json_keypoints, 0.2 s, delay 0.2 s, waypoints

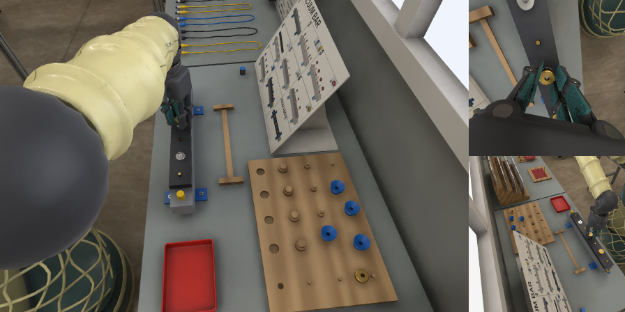R 653 -136 106, 0 0 -100, -52 85 0, 24. Camera 485 -692 668, 31 52 -80, 84 -54 -3
{"arm": {"points": [652.9, -136.7, 225.5, 664.4, -155.1, 105.4, 641.4, -117.4, 105.6]}}

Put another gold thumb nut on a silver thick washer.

{"arm": {"points": [652.3, -136.6, 225.0, 651.2, -145.9, 105.0, 654.1, -126.1, 105.1]}}
